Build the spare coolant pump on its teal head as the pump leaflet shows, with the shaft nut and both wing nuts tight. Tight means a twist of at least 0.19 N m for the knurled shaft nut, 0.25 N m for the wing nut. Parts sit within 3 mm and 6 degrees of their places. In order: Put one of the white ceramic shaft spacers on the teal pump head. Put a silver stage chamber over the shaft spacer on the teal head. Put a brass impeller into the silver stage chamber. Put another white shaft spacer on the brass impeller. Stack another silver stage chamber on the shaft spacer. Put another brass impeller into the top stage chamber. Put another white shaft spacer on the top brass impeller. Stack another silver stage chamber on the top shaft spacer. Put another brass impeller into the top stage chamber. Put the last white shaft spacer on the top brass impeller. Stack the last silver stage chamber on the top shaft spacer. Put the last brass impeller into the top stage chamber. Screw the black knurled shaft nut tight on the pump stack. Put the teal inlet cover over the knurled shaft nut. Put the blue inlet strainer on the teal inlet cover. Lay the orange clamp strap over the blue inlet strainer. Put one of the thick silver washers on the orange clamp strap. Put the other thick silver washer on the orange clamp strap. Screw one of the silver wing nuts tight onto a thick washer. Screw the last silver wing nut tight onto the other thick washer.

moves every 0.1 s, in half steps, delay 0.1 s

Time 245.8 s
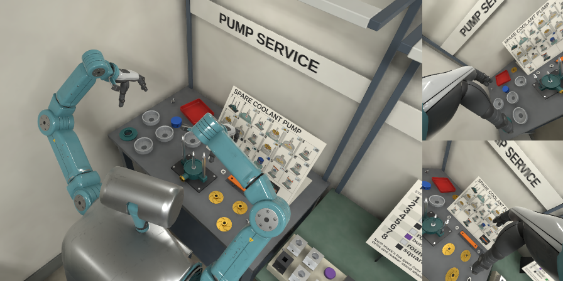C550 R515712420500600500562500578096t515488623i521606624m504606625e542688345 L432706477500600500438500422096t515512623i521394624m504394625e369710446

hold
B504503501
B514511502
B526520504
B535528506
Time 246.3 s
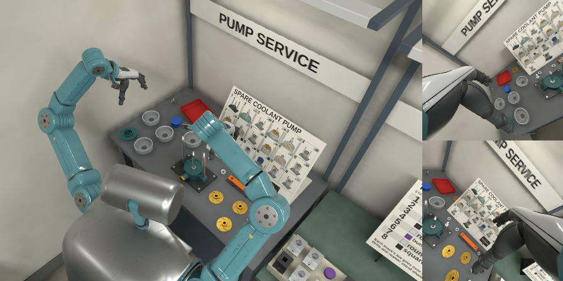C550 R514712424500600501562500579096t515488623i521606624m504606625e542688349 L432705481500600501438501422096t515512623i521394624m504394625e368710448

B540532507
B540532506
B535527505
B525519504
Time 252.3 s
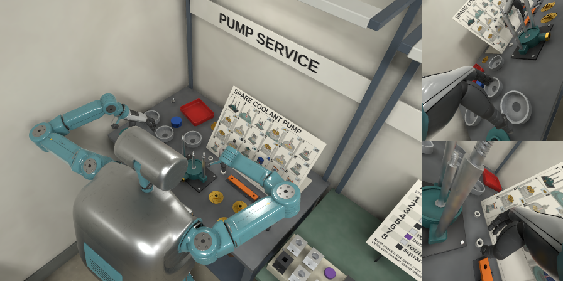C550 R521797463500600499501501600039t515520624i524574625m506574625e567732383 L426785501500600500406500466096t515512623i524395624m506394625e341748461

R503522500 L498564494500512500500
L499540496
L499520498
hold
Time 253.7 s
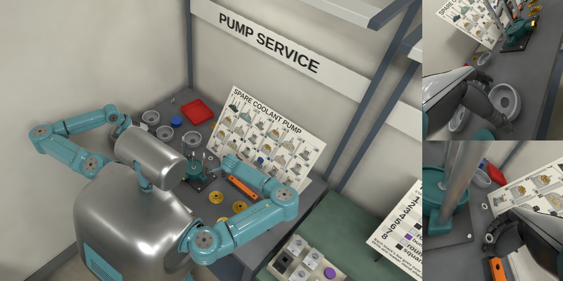C550 R522807464500600500500500600028t515525624i524568625m506568625e567740384 L425798499500600500404500473096t515512623i524395624m506394625e340749459

Rt500503500i500496500m500496500
Rt500503500i500496500m500496500
Rt500503500i500495500m500496500
Rt499504500i500495500m500496500
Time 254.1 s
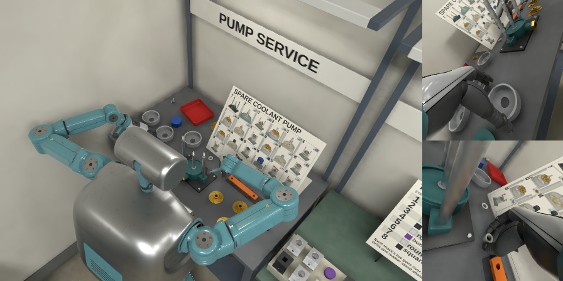C550 R522807464500600500500500600020t516528624i524563625m506563625e567740384 L425798499500600500404500473096t515512623i524395624m506394625e340749459

Ri500495500m500496500
R500498500t500501500i500499500m501500500
R500492500t501505499i499498499m500498499
R500482500t501510497i499497498m500497498
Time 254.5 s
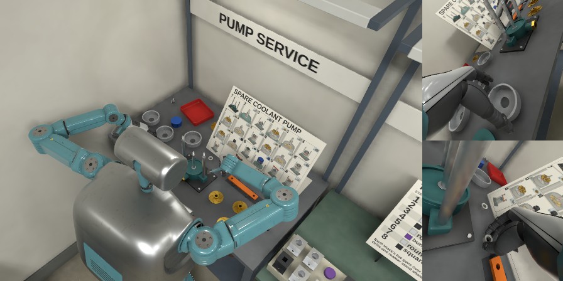C550 R522807464500600500500500600016t515529625i524559626m506560626e567740384 L425798499500600500404500473096t515512623i524395624m506394625e340749459

R500470500t501511497i499496498m500496498
R498446501499504498500t501511497i499495498m500494498
R498424501499510498500i499494499
R496408501500516500500
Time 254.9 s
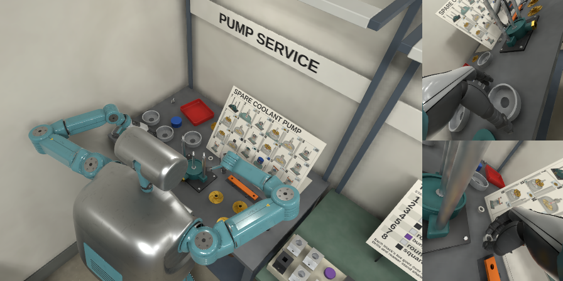C550 R522801464500600500501500600014t515531624i524560625m507560625e567736384 L426798499500600500404500473096t515512623i524395624m506394625e340749459

R492402499500520500500
R489398499500522500500e482434504
R484398500500522500500
R480404500500522500500
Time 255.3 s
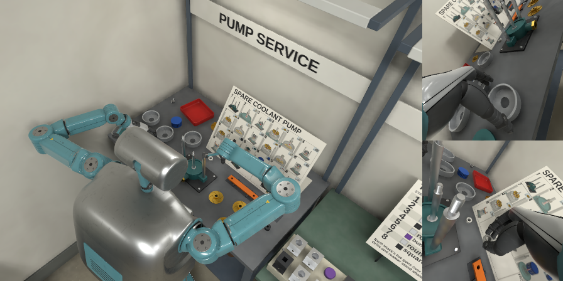C550 R520780464500600500515500599014t515531624i524559626m507560625e565724384 L426798499500600500404500473096t515512623i524395624m506394625e340749459

R474414500500520500500
R467430500499518498500
R462446500499514498500
R453464499500512500500
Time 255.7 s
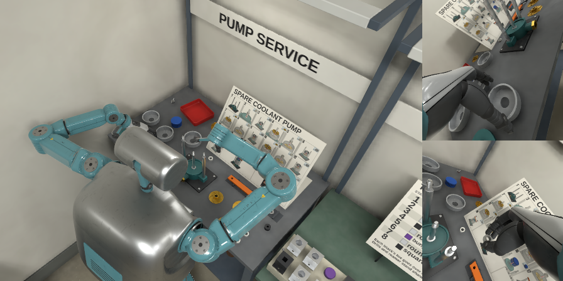C550 R515762463500600500529500596014t515531624i524559626m507560625e559713386 L426798499500600500404500473096t515512623i524395624m506394625e340749459

R448480498500514500500
R433498499500516500500
R422516498500518500500
R419530497500518500500
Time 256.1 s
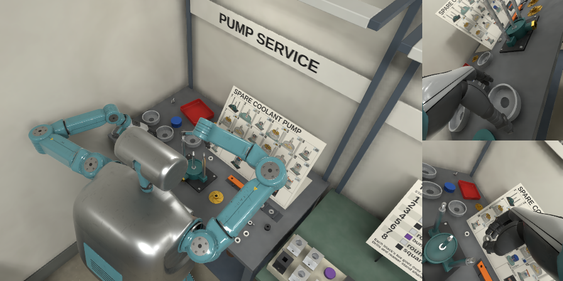C550 R503757463500600500539500592014t515531624i524559626m507560625e550707393 L426798499500600500404500473096t515512623i524395624m506394625e340749459

R426536497500516500500
R450534498500510500500
R474528500500504500500e478502517
R492516499
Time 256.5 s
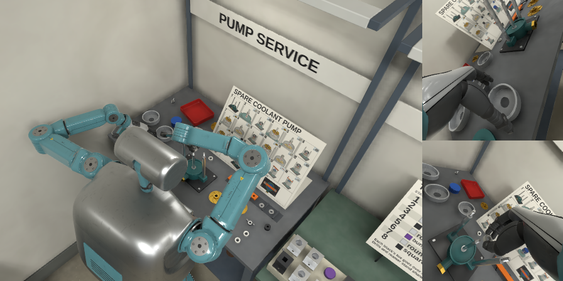C550 R489764463501600500549500587014t515531624i524559626m507559625e539707403 L425798499500600500404500473096t515512623i524395624m506394625e340749459

hold
hold
hold
Rt502510498
hold
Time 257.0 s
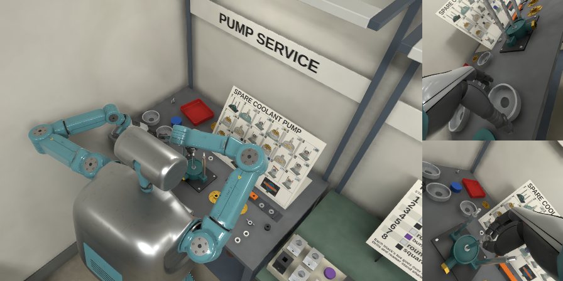C550 R488766463500600500549500587014t515531624i524559626m507559625e538707403 L425798499500600500404500473096t515512623i524395624m506394625e340749459

hold
hold
R501504504501502502500t501512496i499493497 L500512500t500498501i500506501m500503500
R502510506502502503500t502515495i499492497m499494497 L500522500t500496501i500508501m500505500
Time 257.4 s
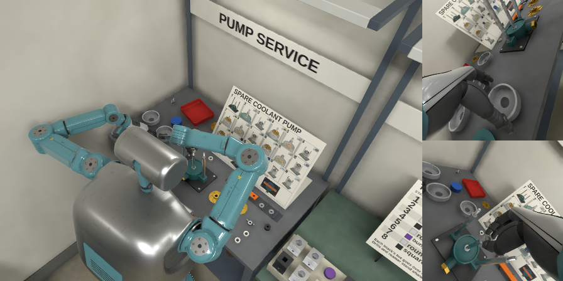C550 R488766463500600500549500587014t516531625i524559626m507559625e538707403 L425798499500600500404500473096t515512623i524395624m506394625e340749459

R501518504502500503500m499493497 L500530500t500495501i500507500m500505500
R501522502 L500528500t500494501i500505500m500505500
R500524500i498492497 L500518500t500495501i500501500m500505500
R500526500 Li500499500m500505500
